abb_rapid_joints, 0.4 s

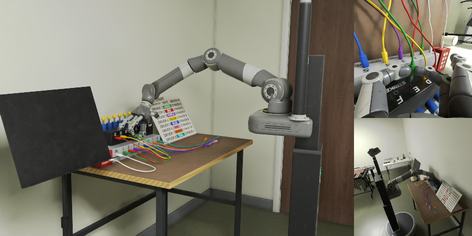R joints 20 63 29 67 -4 61 -112, 777 106 106, 9 57 -81, 13 80 58, 5, tips 0 -17 157, 30 100 175, 0 11 159, -30 100 175. Torso joints 787. Base. Camera -202 1986 545, 36 -92 -16, -93 -37 1
MoveAbsJ [19.9,63.3,28.8,66.7,-3.7,61.0,-111.7], vmax, fine, tool0;
g_MoveTo 4.7;
Set_thumb [0.0,-16.5,156.9];
Set_index [30.3,99.7,174.8];
Set_middle [0.0,11.5,159.2];
Set_ring [-30.3,99.6,174.8];
Set_torso [786.8];
Set_base [0.0,0.0,0.0];

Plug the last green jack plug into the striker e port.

MoveAbsJ [18.0,66.5,27.9,59.2,-5.6,65.6,-112.2], vmax, fine, tool0;
g_MoveTo 0.0;
Set_thumb [0.0,-0.1,146.9];
Set_index [30.3,99.4,174.9];
Set_middle [0.0,-14.3,140.9];
Set_ring [-30.3,99.3,174.9];
